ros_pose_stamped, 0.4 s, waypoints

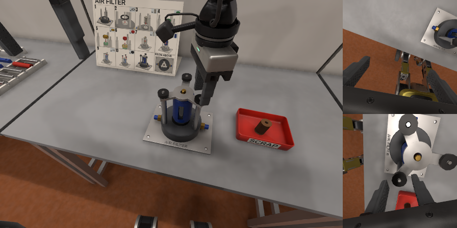R 383 -43 193, 0 1 -100, 97 22 0, 44. L 331 230 314, 0 0 -100, 0 -100 0, 110. Base. Head 5 50. Camera 117 7 425, 64 6 -77, 9 -100 0
right_pose: {position: {x: 0.3827, y: -0.0428, z: 0.1933}, orientation: {x: -0.623, y: -0.782, z: -0.001, w: 0.003}}
right_gripper: {position: 0.0437}
left_pose: {position: {x: 0.3315, y: 0.2295, z: 0.3136}, orientation: {x: 1.000, y: 0.000, z: 0.000, w: 0.000}}
left_gripper: {position: 0.1100}
base: {forward: 0.0000, left: 0.0000, turn_left: 0.000}
head: {pan: 0.086, tilt: 0.873}

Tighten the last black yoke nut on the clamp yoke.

right_pose: {position: {x: 0.3818, y: -0.0438, z: 0.2075}, orientation: {x: -0.510, y: -0.860, z: -0.001, w: 0.003}}
left_pose: {position: {x: 0.3314, y: 0.2295, z: 0.3139}, orientation: {x: 1.000, y: 0.000, z: 0.000, w: 0.000}}
head: {pan: 0.086, tilt: 0.871}
